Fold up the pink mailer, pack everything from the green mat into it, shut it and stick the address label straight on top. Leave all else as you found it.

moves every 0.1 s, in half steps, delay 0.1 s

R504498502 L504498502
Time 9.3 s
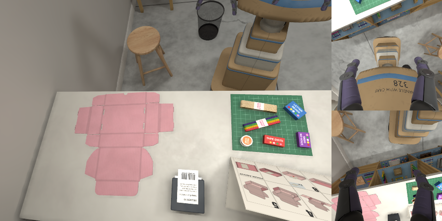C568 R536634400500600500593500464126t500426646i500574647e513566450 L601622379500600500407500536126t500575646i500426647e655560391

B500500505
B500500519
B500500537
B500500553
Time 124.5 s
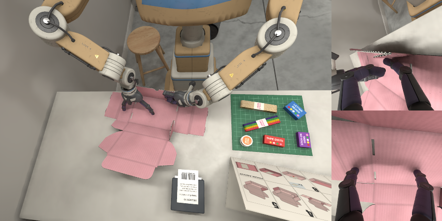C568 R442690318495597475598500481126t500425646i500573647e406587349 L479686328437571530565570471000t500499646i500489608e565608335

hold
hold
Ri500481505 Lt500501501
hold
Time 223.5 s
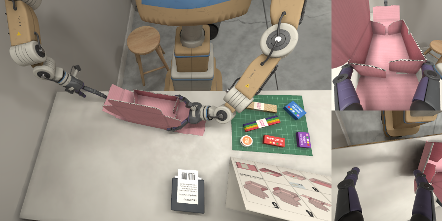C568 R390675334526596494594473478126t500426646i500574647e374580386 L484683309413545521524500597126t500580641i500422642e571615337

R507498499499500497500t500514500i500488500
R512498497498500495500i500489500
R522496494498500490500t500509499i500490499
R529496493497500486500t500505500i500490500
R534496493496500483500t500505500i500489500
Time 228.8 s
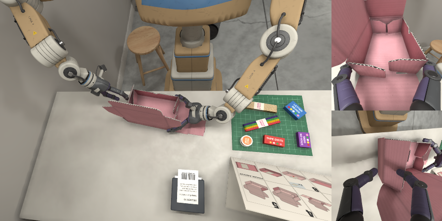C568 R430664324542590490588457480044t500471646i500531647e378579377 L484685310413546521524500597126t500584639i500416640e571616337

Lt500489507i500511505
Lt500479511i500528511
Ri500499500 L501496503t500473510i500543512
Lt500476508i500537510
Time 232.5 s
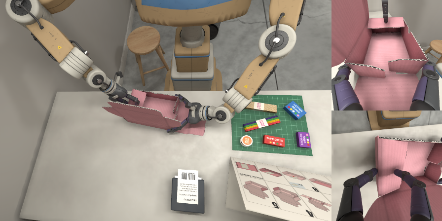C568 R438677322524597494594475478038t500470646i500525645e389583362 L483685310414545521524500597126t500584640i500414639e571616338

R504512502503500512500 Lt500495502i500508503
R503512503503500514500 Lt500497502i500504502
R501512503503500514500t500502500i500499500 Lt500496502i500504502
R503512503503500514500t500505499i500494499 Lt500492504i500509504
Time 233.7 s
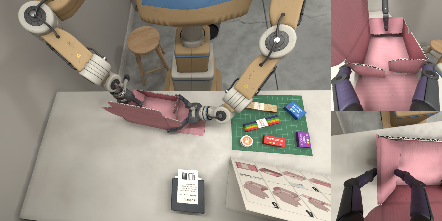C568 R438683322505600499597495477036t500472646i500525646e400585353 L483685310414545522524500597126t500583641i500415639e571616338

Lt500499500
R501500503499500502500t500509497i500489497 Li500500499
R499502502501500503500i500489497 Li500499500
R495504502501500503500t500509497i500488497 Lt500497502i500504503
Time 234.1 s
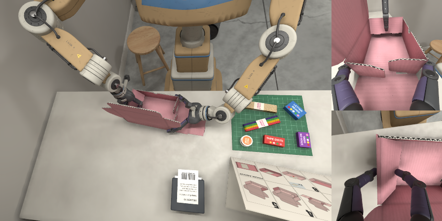C568 R438683322504600499597495477036t500473646i500526646e400585353 L483685310414545521524500597126t500584640i500414638e571616338

R494506504500500504500t500509498i500489498 Lt500493504i500511506
R494506504500500504500t500509498i500488497 Lt500490505i500517508
R497506503t500509498i500488496 Lt500493503i500511505
R499504502501500503500t500510498i500487496 Lt500496502i500505503
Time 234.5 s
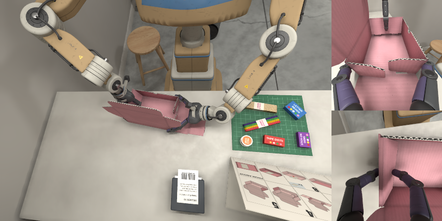C568 R437684323502600500597498477023t500479644i500518645e401586352 L484685310413545521524500597126t500582641i500416640e571616338

Rt500510498i500487496 Lt500498501i500502501
Rt500510498i500487496 Lt500499501i500501501
Rt500511497i500488496 Lt500499500i500501500
Rt500509498i500492498 Lt500499500i500500499
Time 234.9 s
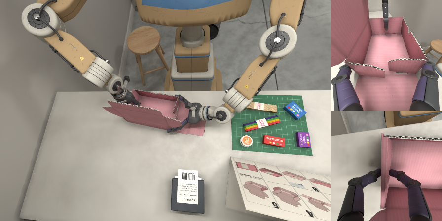C568 R436685323500600501597500477010t500484644i500511643e401586352 L484685310413545521524500597126t500583641i500415640e571616338

Rt500506499i500498500 Lt500499500
Rt500507498i500497499
R505498502t500514494i500487494 Lt500496503i500506504
Ri500485493 Lt500491505i500514507
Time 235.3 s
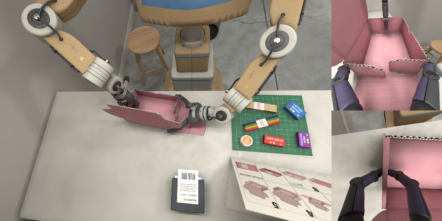C568 R436685323500600500597500477006t500485644i500509643e401586352 L484685310414545521524500597126t500584640i500414638e571616338

R505500504t500517493i500483492 Lt500484507i500525510
Rt500518492i500482491 Li500522508
R503500503i500481491 Lt500490504i500513505
R503502503t500518492i500480490 Lt500494503i500508504
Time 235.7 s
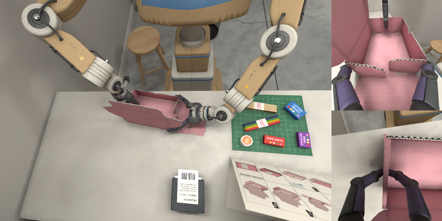C568 R436685323500600500597500477003t500487644i500507643e401586352 L484685310414545521524500597126t500581641i500418640e571616337

R503502503 Lt500495502i500506503
R503502503 Li500506503
Lt500496502i500504502
Lt500498502i500503502
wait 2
Lt500497501i500502501
Lt500498501i500501501
R503504503t500521489i500474485 Lt500499500i500499500
R504506502500500500500t500525486i500469480
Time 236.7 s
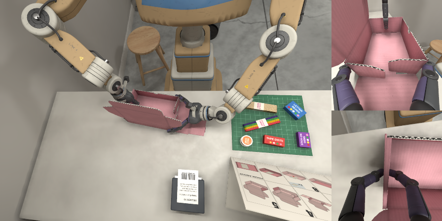C568 R435685323500600500597500477003t500488644i500508643e401586352 L484685310414545521524500597126t500583640i500415639e571616338

R505510502501500503500t500526485i500467479 Lt500500501
R505510502502500505500
R507510503501500507500i500466477 Lt500500501
R507512503501500507500 Lt500499500i500501500
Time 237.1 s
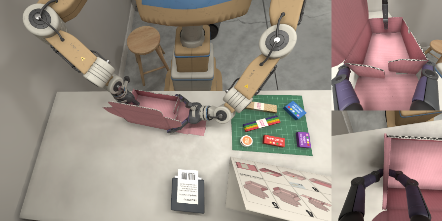C568 R435686323498600501597502477002t500489643i500507643e402586351 L484685310413545521524500597126t500585640i500413638e571616338

R508512501503500508500
R508512501503500508500
R508512501502498510500
R508512501501498507500 Lt500496502i500505503
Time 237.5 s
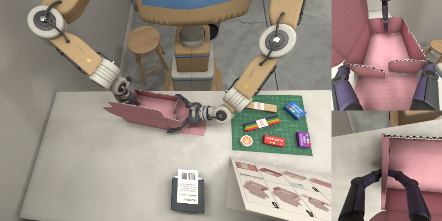C568 R436686323492600502597508477002t500488644i500507642e406586349 L484685310414545521524500597126t500585640i500413638e571616338

R508512501501500507500 Lt500494503i500508505
R508512501502500505500
R508512501500500504500 Lt500496502
Ri500469480 Lt500497502i500506503
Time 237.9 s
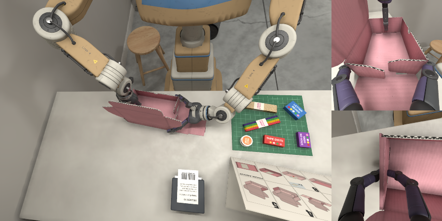C568 R436686323486599504596514478002t500487644i500505641e411587346 L484685310413545521524500597126t500583641i500414639e571616338

R505510502500500500500 Lt500499501i500504502
Li500502501
Lt500499500i500501500
Rt500520490i500477487 Lt500499500i500501500
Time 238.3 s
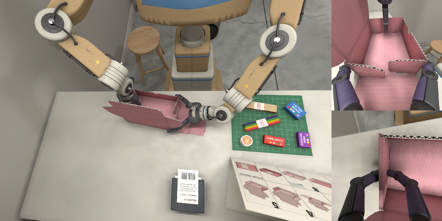C568 R436686323485599504596516477002t500487644i500505641e412587346 L484685310413545521524500597126t500584640i500414639e571616338

R505508502498500495500t500506498i500493497
R503506503498500490500t500499500i500501500 Lt500499501i500502501
R498500504498500488500t500498500i500504501 Lt500495503i500507504
R494494504497500488500t500498499i500505501 Li500508504
R496486505496500485500
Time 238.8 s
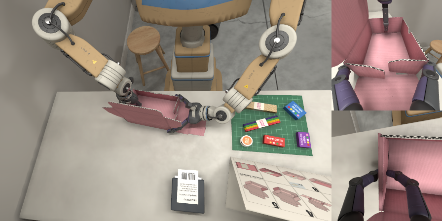C568 R436687323489599503597511477007t500483645i500507641e408587347 L484685310413545521524500597126t500584640i500414639e571616338

R496484505496500485500 Li500506503
R498486504497500488500 Lt500497501i500504502
R498490504499500493500 Lt500498501i500502501
Ri500497499 Lt500499501i500501501
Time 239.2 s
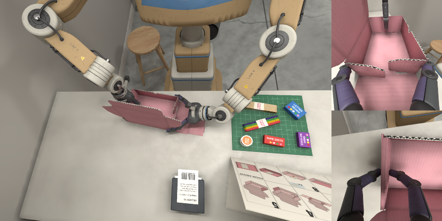C568 R436684323499600500597501477014t500481644i500512643e401586352 L483685310414545521524500597126t500583641i500416640e571616338

hold
Ri500496499 Lt500499500i500500501
L503496503t500499500
Rt500501500i500495498 Lt500501500i500501500
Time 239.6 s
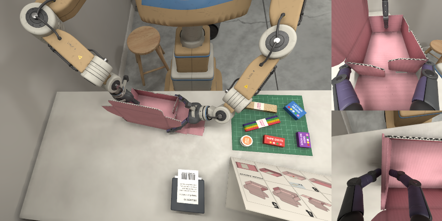C568 R435684323500600500597500477014t500481644i500512643e400586352 L483685310414545521524500597126t500583641i500414639e571616338

Lt500501500i500501500
Ri500495498
R503500503t500502500 Lt500498501
R501504503i500495498
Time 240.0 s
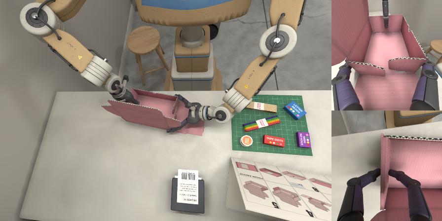C568 R435684323500600500597500477013t500481644i500510643e400586352 L483685310414545521524500597126t500584640i500414639e571616338

R498506504
R499506502t500503500
R499504502
R502502501t500503499i500495498
